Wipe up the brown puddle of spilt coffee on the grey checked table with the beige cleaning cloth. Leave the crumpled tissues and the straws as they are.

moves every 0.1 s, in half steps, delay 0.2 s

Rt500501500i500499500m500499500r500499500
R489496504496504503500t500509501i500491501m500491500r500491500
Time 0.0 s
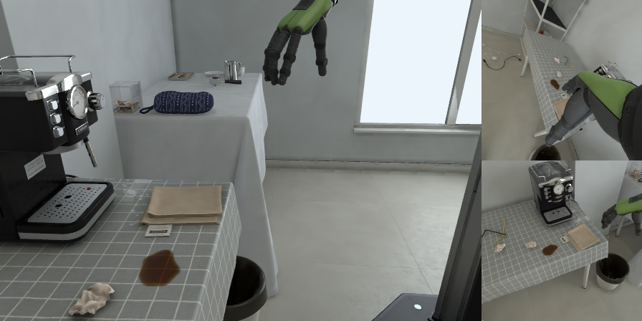C523 R526534420494600497421494439096t515488623i521606624m504606625r487607622e535428482

R470490514489510508500t500509502i500494502m500495500r500493500
R453488521482514511500t500524503i500487502m500491500r500493500
R447488524478516514500t500502500i500497500m500499500
R447490524479518516500t500514500i500493500m500496500
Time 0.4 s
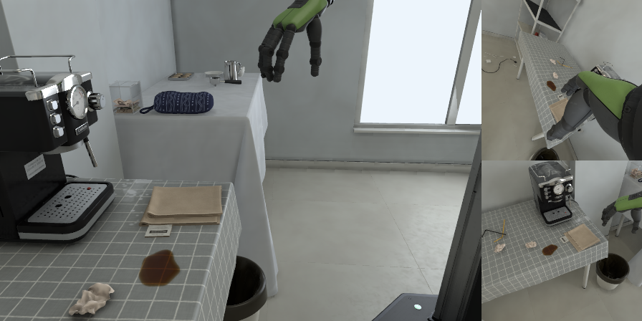C523 R520532422489599491418486445082t515501626i521596627m504599625r488599622e540434493

R451494519479520516500t500492498i500504499m500499500
R450500515479522516500t500506500i500497500m500495500
R450504513481522516500t500490499i500503499m500500499
R449512511482524515500m500501500
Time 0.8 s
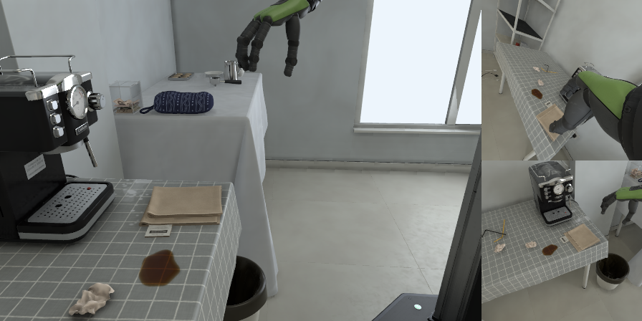C523 R509531426477595479414470460075t515505625i521593626m504595625r488597622e555454510

R444518506484526515500
R439528499486528513500
R431536488487530508500i500501500
R423544481492532503500
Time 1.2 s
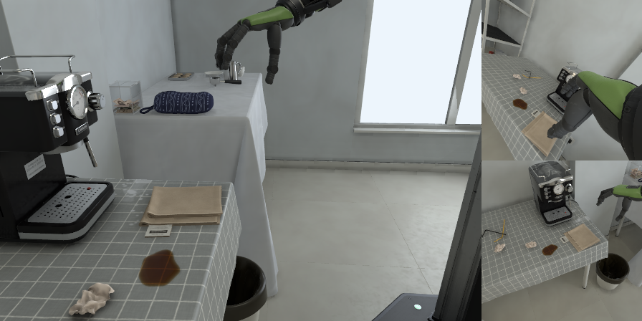C523 R497534428463589474412458479083t515498625i521595625m504596625r488597622e570483511

R414552475498532498500
R410556474503532491500
R410560474507530482500
R417556481512528475500
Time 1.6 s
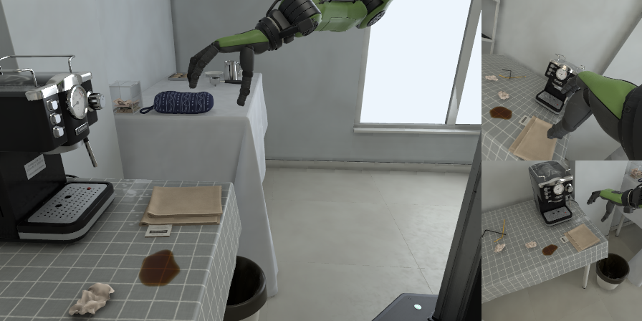C523 R481545424459589480409458500084t515497624i521596625m504596625r488597622e575510489

R430552486513524473500
R444546494515520471500
R455540498515516469500
R467532500513514469500
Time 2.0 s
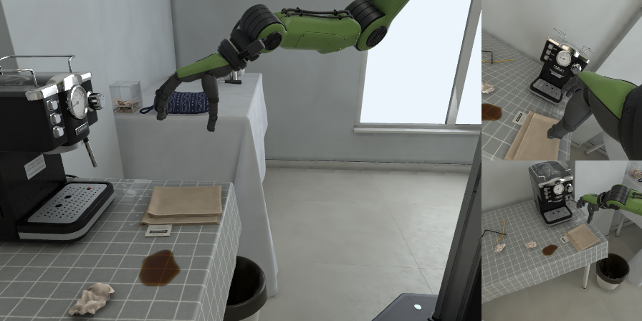C523 R467557420475597493404476513084t515497624i521596625m504596625r488597622e564515464

R480524502511510474500
R491514504509506482500
R496504503
hold
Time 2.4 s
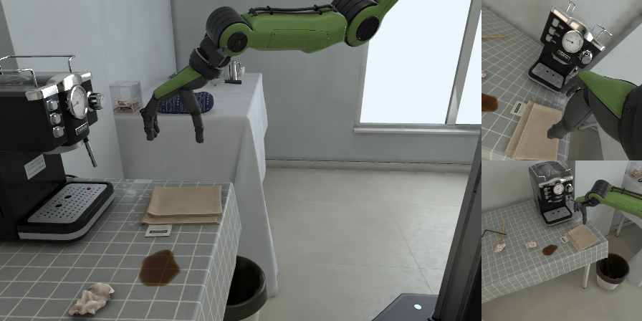C523 R463563420493600502402493519084t515497624i521596625m504596625r488597622e556511451

R500498502500500500500
hold
hold
R500504500
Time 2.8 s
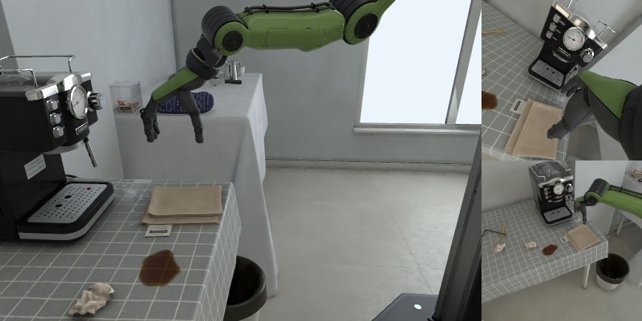C523 R463563421494600503402494519084t515497624i521596625m504596625r488597622e555510450

R500512500e500514502
R500526500e500528502
R500540500e500542500
R500550500e500546500
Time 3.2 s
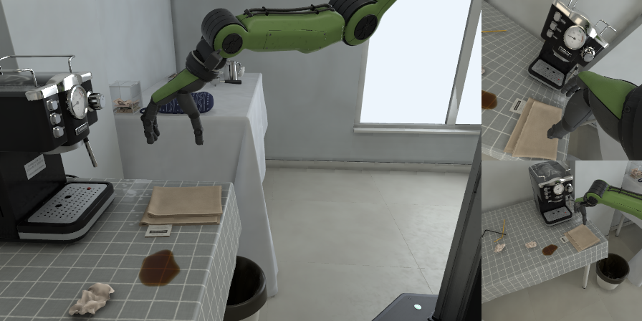C523 R463566421494600503402494519084t515497624i521596625m504596625r488597622e555513450

R500556500e502548498
R502554500e502546498
R500548498e500544498
R500544498e500546500
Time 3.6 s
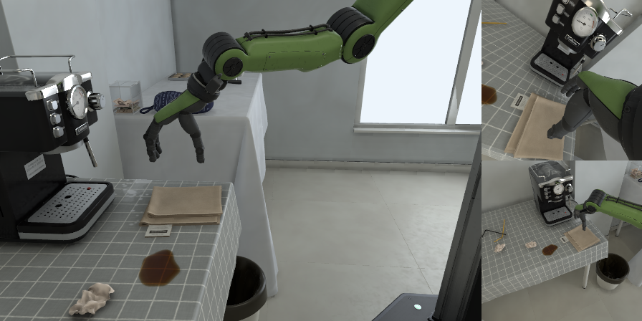C523 R463577421494600502402494519084t515497624i521596625m504596625r488597622e555523450

R500546500e500548500
R500546500e500548502
R500546500e500548502
R500546500e500546500
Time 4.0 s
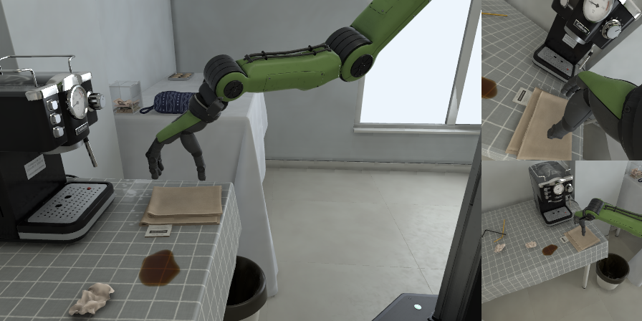C523 R463586421494600502402494519084t515497624i521596625m504596625r488597622e555532450

R500546500e500546500
R500546500e500546500
R500542498e500546500
R500534500e500546502
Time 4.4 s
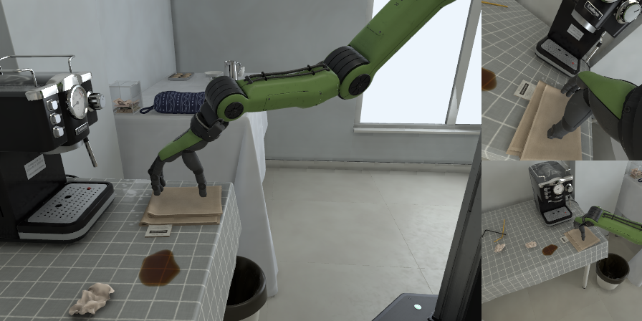C523 R463596421494600502402494519084t515497624i521596625m504596625r488597622e555542450

R500520500e500532502
hold
hold
R502504500
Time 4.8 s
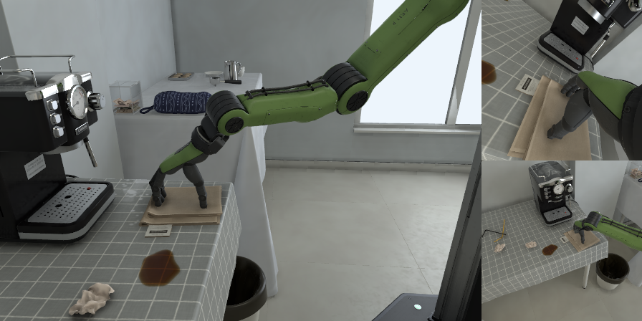C523 R463600421494600503402493519084t515497624i521596625m504596625r488597622e555548451

Rt500501500
hold
Rt500505500i500495500m500495500r500496500
hold
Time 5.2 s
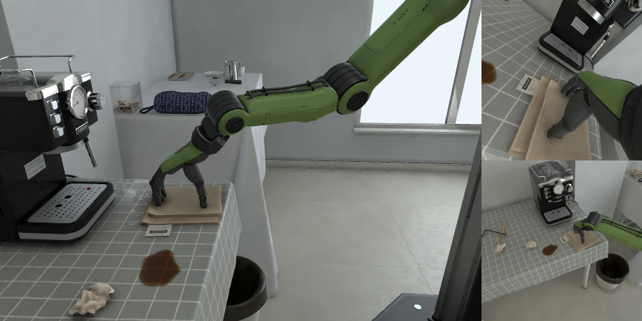C523 R463600421494600503402493519083t515498624i521596625m504596625r488597622e555548451

Rt500505500i500495500m500495500r500495500
R500502500t500505500i500495500m500495500r500495500
Rt500505500i500495500m500495500r500495500
Rt500505500i500495500m500495500r500495500
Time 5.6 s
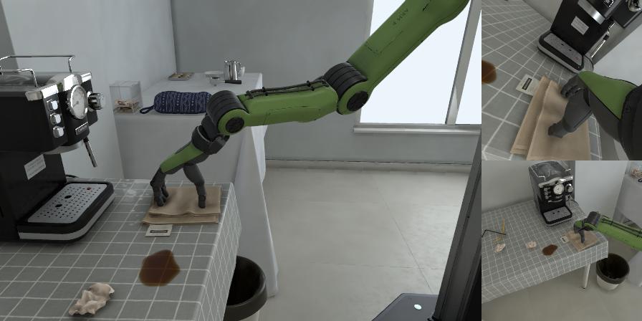C523 R463600421494600503402493519073t515503624i521591625m504591625r488591622e555548451

Rt500505500i500495500m500495500r500495500
Rt500505500i500495500m500495500r500495500
Rt500505500i500495500m500495500r500495500
R500500498t500505500i500495500m500495500r500495500
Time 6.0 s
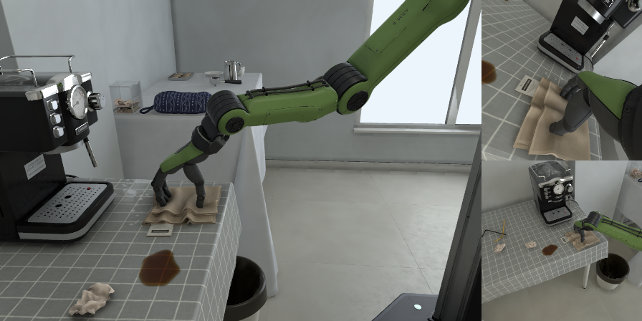C523 R463600421494600503402493519062t515508624i521585625m504585625r488584622e555548451

Rt500505500i500495500m500495500r500495500
Rt500505500i500495500m500495500r500495500
R500502500t500504500i500495500m500495500r500495500
Rt500504500i500495500m500495500r500495500
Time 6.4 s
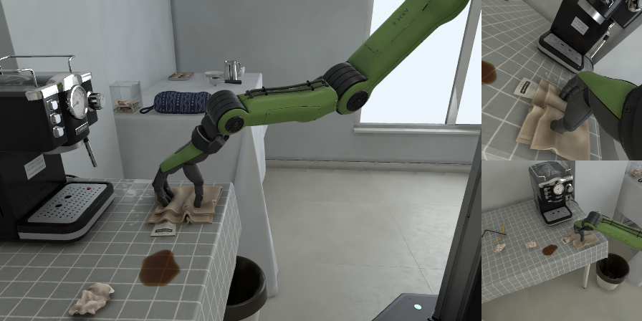C523 R463600421494600503402494519052t515513624i521579625m504580625r488578622e555548451

Rt500504500i500495500m500495500r500495500
Rt500504500i500495500m500495500r500495500
Rt500505500i500495500m500495500r500495500
Rt500505500i500495500m500495500r500495500
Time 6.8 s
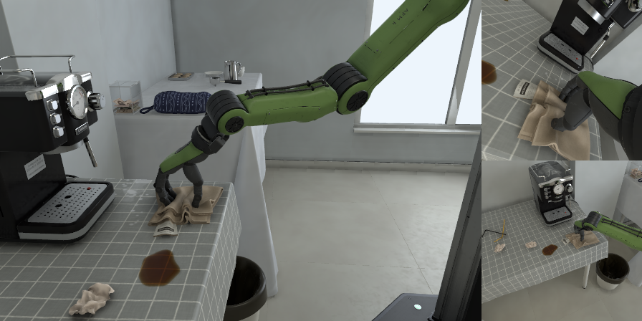C523 R463600421494600503402493519042t515516624i521573625m504574625r488572622e555548451

Rt500505500i500495500m500495500r500495500
Rt500505500i500495500m500496500r500494500
Rt500506500i500495500m500495500r500494500
Rt500506500i500494500m500496500r500494500
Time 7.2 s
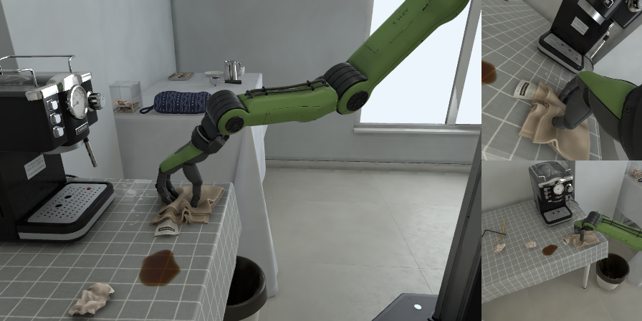C523 R463600421494600503402493519033t515520625i521568626m504568625r488565622e555548451

Rt500506500i500494500m500495500r500494500
Rt500507499i500493499m500495500r500494500
Rt501508499i500493499m500495500r500494500
R500500500t501508499i500493499m500495500r500494499
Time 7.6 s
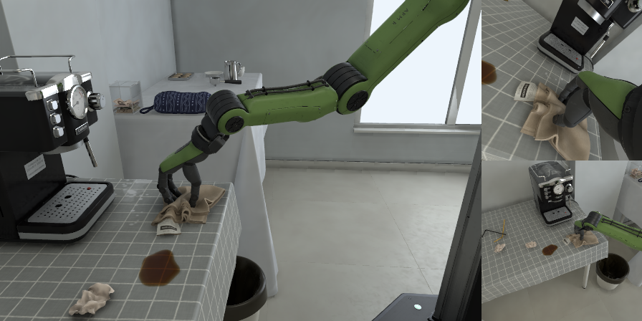C523 R463600421494600503402493519024t514524625i521563626m504563625r488558622e555548451

R502488500500500500500t501503500i500493500m500495500r500493499
R501470496502498502500i500493499m500494499r500494499
R501444484504494501500i500491499m500494499r500494500
R500424467504490501500i500491499m500494500
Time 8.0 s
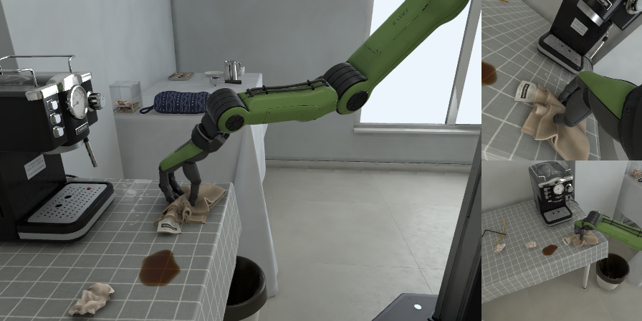C523 R463597420494600503402493519020t514523625i521559627m504558626r487551622e555548451

R501416451504486501500i499491499m500494500
R501422439502482502500i499490497m500493499
R500440421500476500500i499494498m500492499
R502464408500472498500t501521496i499491497m500495497
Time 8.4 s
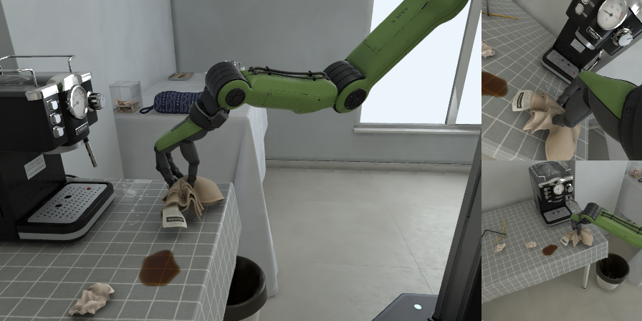C523 R463582412492600505401491509017t514520626i521552626m504553627r487547622e553546447

R504486398497470496500t504539488i498483492m501492494
R505498395498470498500t506552477i497474486m501487491
R505508393498470498500t506552475i496471484
R503516396498470498500
